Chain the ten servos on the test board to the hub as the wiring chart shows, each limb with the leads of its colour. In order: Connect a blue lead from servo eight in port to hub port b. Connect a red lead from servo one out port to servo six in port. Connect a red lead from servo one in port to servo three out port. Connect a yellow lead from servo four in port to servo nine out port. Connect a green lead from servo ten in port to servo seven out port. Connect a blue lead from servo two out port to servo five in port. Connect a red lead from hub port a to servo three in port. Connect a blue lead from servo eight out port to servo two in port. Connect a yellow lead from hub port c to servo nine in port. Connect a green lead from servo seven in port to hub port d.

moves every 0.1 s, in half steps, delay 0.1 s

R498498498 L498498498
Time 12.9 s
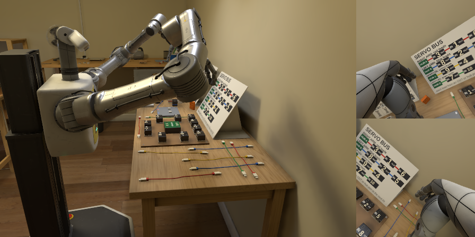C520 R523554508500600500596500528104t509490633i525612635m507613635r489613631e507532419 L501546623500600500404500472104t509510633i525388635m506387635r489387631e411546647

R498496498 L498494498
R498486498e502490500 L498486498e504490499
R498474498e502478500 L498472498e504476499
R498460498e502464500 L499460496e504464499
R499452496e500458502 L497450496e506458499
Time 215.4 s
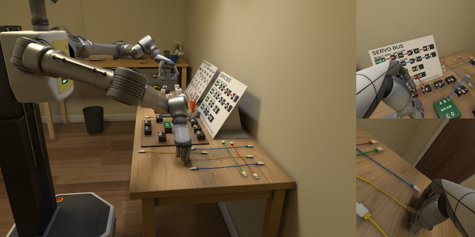C520 R511630479500600500512500401000t518540622i519563623m507547573r489544565e463543437 L489568582504591458401499487016t516472622i518427623m507453580r489457571e407537670

Rt503520491m500500497r500501497
Rt503520491m500500497r500501497
Rt503521491m500501497
Rt503521491r500501498
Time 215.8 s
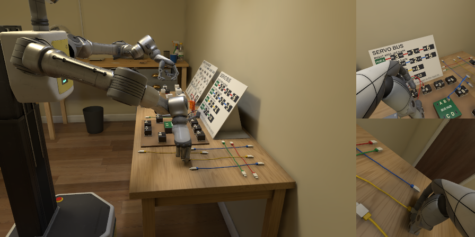C520 R511630479500600500512500401000t518539622i519563623m507547570r489545562e463543437 L489568582504591458401499487016t516472622i518427623m507453580r489457571e407537670

Rt503521491m500501498
Rt503521491m500501499r500502499
R498494498t503521491
R498482498t503521491
R498464500t503520491
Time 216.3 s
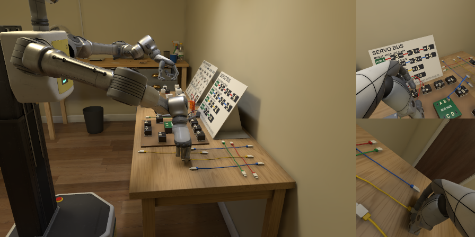C520 R511629478500600500512500401000t518540622i519563623m507549568r489547560e463543437 L489568582504591458401499487016t516472622i518427623m507453580r489457571e407537670

R498446500t503520491
R498428500t503520491
R498414500t503520491
R498408500t503520491e503444492
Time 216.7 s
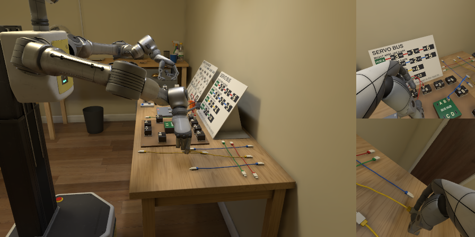C520 R511617479500600500512500401000t518540622i519563623m507549568r489547560e463538434 L489568582504591458401499487016t516472622i518427623m507453580r489457571e407537670

R500404498t503520491e504424499 Le504502497
R500402500t503520491e503410504
R500404500t503520490e501404508
R506406501t503520490e500408516
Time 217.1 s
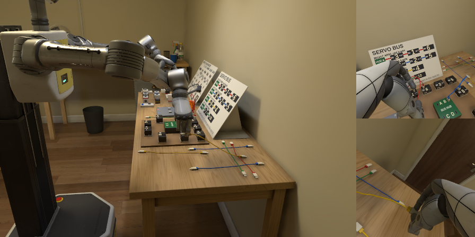C520 R511598479500600500512500401000t518540622i519563623m507549568r489547560e463523432 L489568582504591458401499487016t516472622i518427623m507453580r489457571e407537670

R518410502t503520491e499418522
R540418505498496500500t503520491e502440529
R561432508498494500500t503520491e507466535
R583446511500492500500t503520491e514488546
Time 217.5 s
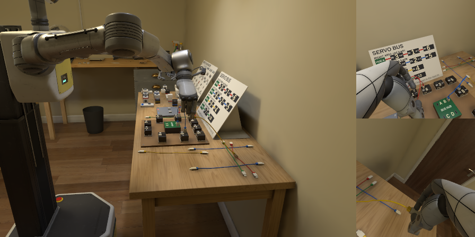C520 R518580480500600500515499401000t518540622i519563623m507549568r489547560e463505437 L489568582504591458401499487016t516472622i518427623m507453580r489457571e407537670

R595454514500488500500t503520491e517498555
R591462512500484500500t503520491e517504555
R577464510500480498500t503520491e514502546
R552458507501476496500t503520491
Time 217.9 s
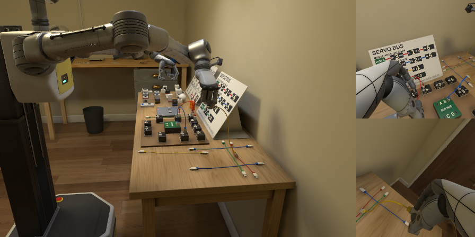C520 R535572482498600500523500403000t518540622i519563623m507549568r489547560e466504445 L489568582504591458401499487016t516472622i518427623m507453580r489457571e407537670

R529448506501472496500t503520491
R507436507501470496500t503520490
R492426511500466498500t503520490
R480420517500464498500t503520491 L497498496
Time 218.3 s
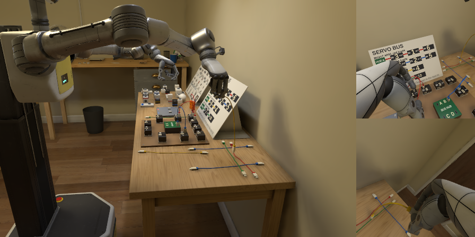C520 R541561484500600500541500409000t518540622i519563623m507549568r489547560e465500446 L489568582504591458401499487016t516472622i518427623m507453580r489457571e407537670

R473416523500464498500t503520491e479452479 L497500492
R468414530500464500500t503520491 L498500486
R463414538500464500500t503520490 L500500484
R454414542500464500500t503520490 L499502480
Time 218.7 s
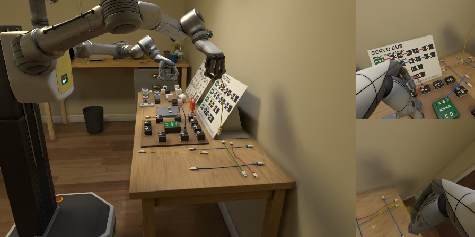C520 R535544490501600499563499423000t518540622i519563623m507549568r489547560e461490441 L489568580504591458401499487016t516472622i518427623m507453580r489457571e408538669

R449414548500464500500t503520490 L499502476
R442416557500466502500t503520491e481456504 L499502474500500498500
R437424562500466502500t502520491e483458508 L499502474
R430438570502464502500t502520491e485464510 L499504474
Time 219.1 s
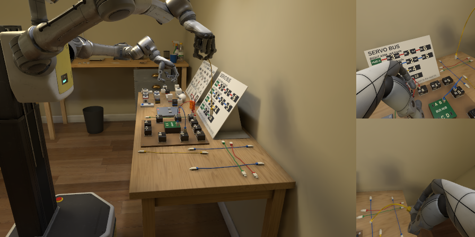C520 R525527500501600499581499441000t518540622i519563623m507549568r489547560e456481439 L489569575505591458401499487016t516472622i518427623m507453580r489457571e411540667

R428456571502464502500t502520490 L498504471
R430474570500464502500t502520490 L500504472
R435488566500464500500t502520490 L500502472
R440498559502464500500t502520491 L500502472
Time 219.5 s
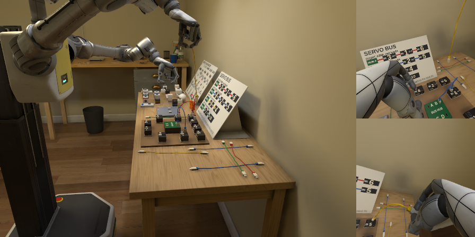C520 R511519515501600499593499464000t518540622i519563623m507549568r489547560e453475440 L489570570505591458401499487016t516472622i518427623m507453580r489457571e415542663

R445500553502464502500t502520491 L500502472e523504481
R452500546502466502500t502521490 L500504472
R459500539502468502500t502521490 L500504472
R466500532502470502500t502520490e508514501 L498502471500500498500
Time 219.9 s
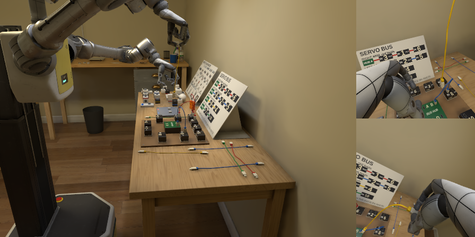C520 R500519526501600499599499488000t518540622i519563623m507549568r489547560e453474441 L490571564505591458401499487016t516472622i518427623m507453580r489457571e419543660

R472500527500474500500t502520490 L497502473
R479500519500478500500t502520490 L499504474
R484498514502482500500t502521491 L499502476
R489498509502486502500t502521491 L499502480
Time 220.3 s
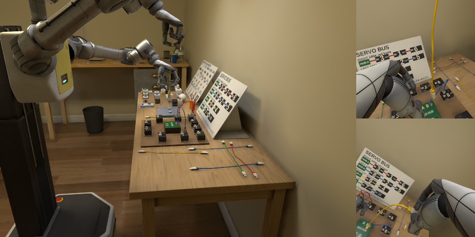C520 R496519531501600499600499506000t518540622i519563623m507549568r489547560e454476441 L490572559505591458401500487016t516472622i518427623m507453580r489457571e423546656

R494498503500490500500t502520490 L498500486
R496498499500492500500t502520490 L499500492
Rt502520490 L499498494
Rt502521490
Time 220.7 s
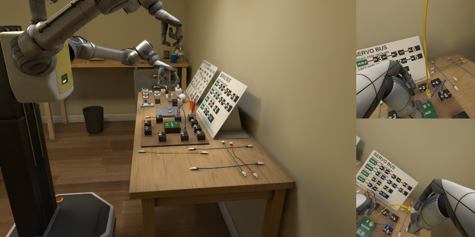C520 R495519532501600499599499513000t518540622i519563623m507549568r489547560e454476440 L490572557505591458401500487016t516472622i518427623m507453580r489457571e425547654

Rt502521491
Rt502520490
Rt502520490
Rt502521490
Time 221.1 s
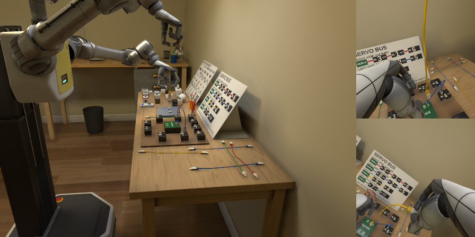C520 R495519532501600499599500513000t518540622i519563623m507549568r489547560e454476440 L490572556506591458401500487016t516472622i518427623m507453580r489457571e426547654

Rt502521491
Rt502520490 L496500499
Rt502520490
Rt502521490
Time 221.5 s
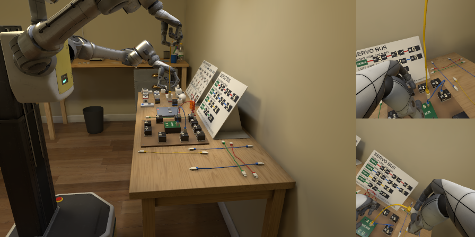C520 R495519532501600499599500513000t518540622i519563623m507549568r489547560e454476440 L490572556506591458401500487016t516472622i518427623m507453580r489457571e425547654

Rt502521491
Rt502521491
Rt502520490
Rt502520490
Rt502521490
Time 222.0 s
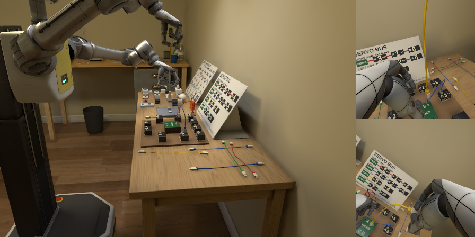C520 R495519532501600499599500513000t518540622i519563623m507549568r489547560e454476440 L490572557506591458401500487016t516472622i518427623m507453580r489457571e425547654

Rt502521490
Rt502520490
Rt502520490
Rt502521490 L500502498
Rt502521491 L501506496500498500500
Rt502521490 L501514490498496502500
Rt502520490 L504520484498494502500
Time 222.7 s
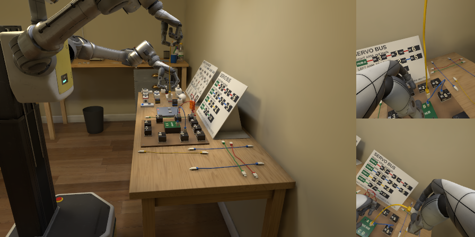C520 R495519532501600499599500513000t518540622i519563623m507549568r489547560e454476440 L490573556506591458401500487016t516472622i518427623m507453580r489457571e426548653

Rt502520490 L505522478500496502500
Rt502521490 L504518472500498502500
Rt502521490 L503510474
Rt502521490 L503504480
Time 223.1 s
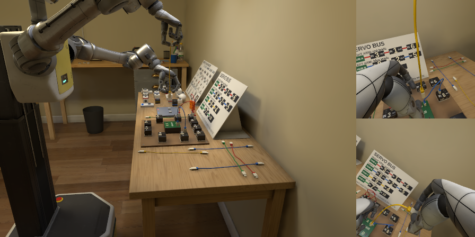C520 R495519532501600499599500513000t518540622i519563623m507549568r489547560e454476440 L491577552505590457401498484016t516472622i518427623m507453580r489457571e428551650

Rt502521490 L499500490
Rt502521490
Rt502521490
Rt502521490
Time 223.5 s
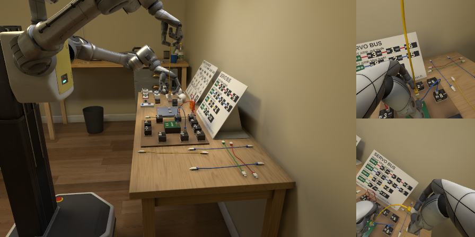C520 R495519532501600499599500513000t518540622i519563623m507549568r489547560e454476440 L492578550505590457401498484016t516472622i518427623m507453580r489457571e430552647

Rt502521490
Rt502521490 Lt500497500i500503500
Rt502521490 Lt501495500i500504500
Rt502521490 Li501504500
Rt502521490 Lt501495500i501505500
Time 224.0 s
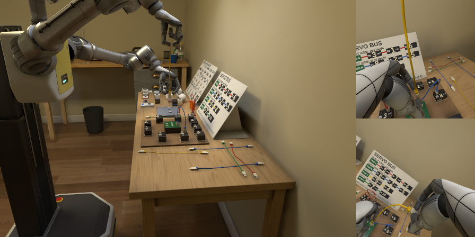C520 R495519532501600499599500513000t518540622i519563623m507549568r489547560e454476440 L492578550505590457401498484011t517468622i518430623m507453580r489457571e430552647

Rt502521490 Lt501495500
Rt502521490 Lt501495500i500505500
Rt502521490 Lt501495500i500505500
Rt502521490 Lt501495500i500505500
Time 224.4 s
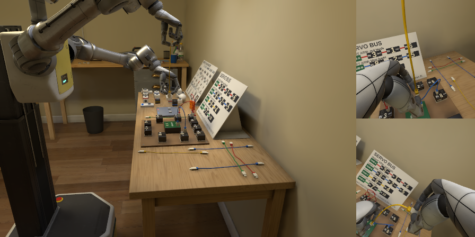C520 R495519532501600499599500513000t518540622i519563623m507549568r489547560e454476440 L492578550505590457401498484002t518463622i519435624m507453580r489457571e430552647

Rt502521490 Lt500496499i500504498
Rt502521490 Lt501486494i503514492m500500498r500500498
Rt502521490 Lt502477488i505523485m500500496r500500497
Rt502521490 Lt503475487i505524484r500500497
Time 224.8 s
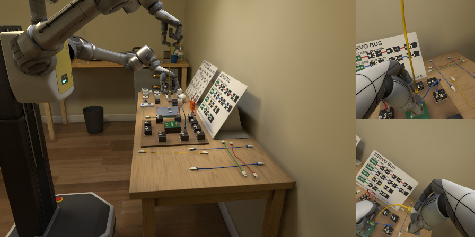C520 R495519532501600499599500513000t518540622i519563623m507549568r489547560e454476440 L492578550505590457401498484000t518460622i519437623m507453577r489456569e429552647

Rt502521490 Lt503474487i505524485m500500497r500500497
Rt502521490 Lt503474487m500500497r500500497
Rt502521490 Lt503474487m500500497r500500497
Rt502521490 Lt503474487m500500497r500499497
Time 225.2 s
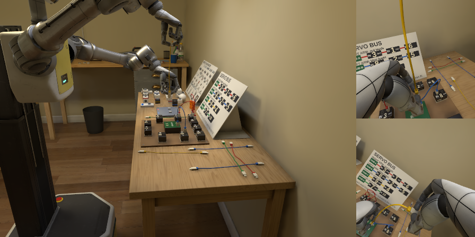C520 R495519532501600499599500513000t518540622i519563623m507549568r489547560e454476440 L492578550505590457401498484000t518460622i519437623m507453574r489456566e430552647

Rt502521490 Lt503474487m500500497r500499497
Rt502521490 Lt501486495i502513494m500500499r500500499
Rt502521490 Lt500501500i500501500m500500502r500501502
Rt502521490 Li500499500
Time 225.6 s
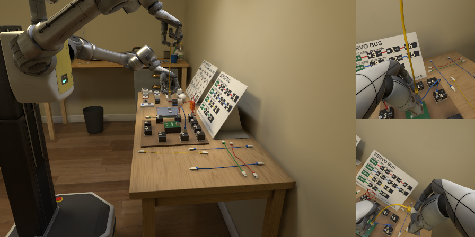C520 R495519532501600499599500513000t518540622i519563623m507549568r489547560e454476440 L492578550505590457401498484000t518461622i519437623m507453572r489456564e430552647

Rt502521490 Lt500501500
Rt502521490 Li500499500
Rt502521490 Lt500501500
Rt502521490 Lt499505499i499496499
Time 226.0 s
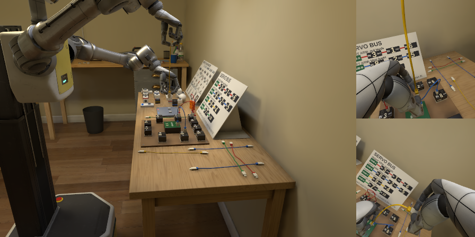C520 R495519532501600499599500513000t518540622i519563623m507549568r489547560e454476440 L492578550505590457401498484002t518462622i519435623m507453573r489457565e430552647

Rt502521491i503482491 Lt498511500i498491500m500500502r500500503
Rt502521491 Lt499508500i499492500m500500505r500500504
Rt503520490i502482490 Li499496501m500500505r500500504
Rt502519490i499481489 Lm500500504r500500503
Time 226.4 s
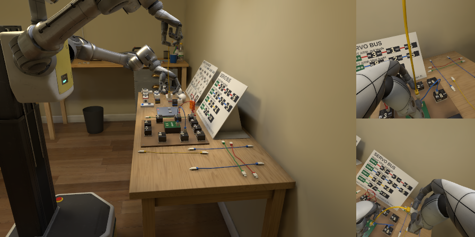C520 R495519532501600499599500513000t518541622i523563624m507549568r489547560e454476440 L492578550505590457401498484016t516472622i517426623m507453577r489457569e430552647

Rt503519491
Rt503520491i503482490
Rt503520491 Lm500500501r500500501
hold
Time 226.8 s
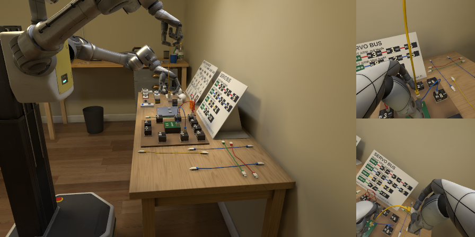C520 R495519532501600499599500513000t518540622i520563623m507549568r489547560e454476440 L492578550505590457401498484016t516472622i517426624m507453580r489457571e430552647

hold
hold
hold
hold
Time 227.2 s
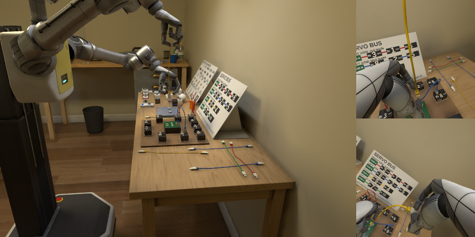C520 R495519532501600499599500513000t518540622i520563623m507549568r489547560e454476440 L492578550505590457401498484016t516472622i517426624m507453580r489457571e430552647

hold
hold
hold
hold
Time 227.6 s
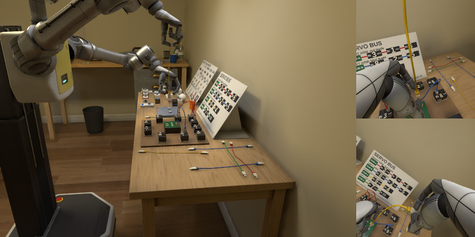C520 R495519532501600499599500513000t518540622i520563623m507549568r489547560e454476440 L492578550505590457401498484016t516472622i517426624m507453580r489457571e430552647

L496502497500498498500
L495504495499496496500t500499501i500502500
L494504497499496496500t501496501i501506500
Lt501495500
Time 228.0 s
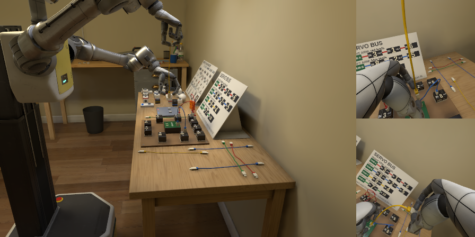C520 R495519532501600499599500513000t518540622i520563623m507549568r489547560e454476440 L491579549507590457402499482015t516471622i517427624m507453580r489457571e429554647

L498498500t501495500i501506500
Lt501494500i501506500
Lt501495500i501506500
Lt501495500i500506500
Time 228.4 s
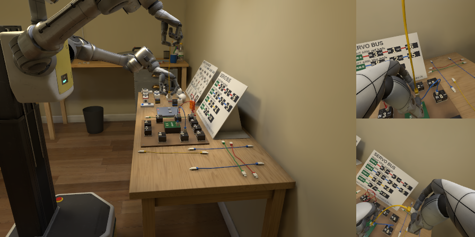C520 R495519532501600499599500513000t518540622i520563623m507549568r489547560e454476440 L491579549508590457402500482004t517464623i519435624m507453580r489457571e429554647

Lt500499500i500501500
Lt501490496i502510494m500500498r500500498
Lt502480491i504520488m500500497r500500497
Lt503473487i505525483m500500496r500500497
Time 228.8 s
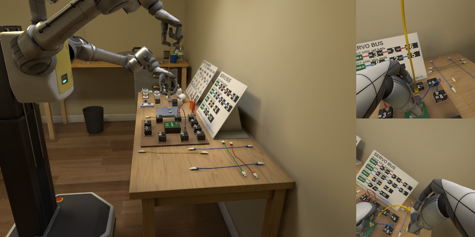C520 R495519532501600499599500513000t518540622i520563623m507549568r489547560e454476440 L491579549508590457402500482000t518462622i519438623m507453579r489457570e429554647

Lt503473487m500500496r500500497
Lt503473487m500500497r500500497
Lt503473487m500500497r500500497
Lt503473487m500500497r500500497
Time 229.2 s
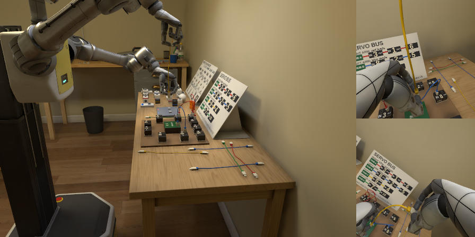C520 R495519532501600499599500513000t518540622i520563623m507549568r489547560e454476440 L491579549508590457402500482000t518461622i519438623m507453574r489457566e429554647

R498500498 L498496500t503473487m500500497r500499497
R499504494504500501500 L499488508502502500500t503473487m500500497r500499497
R500512488508500501500 L498476518504502501500t503473487m500500497e498470516
R501524476514498502500 L498456534508504501500t503473487m500499498r500499498
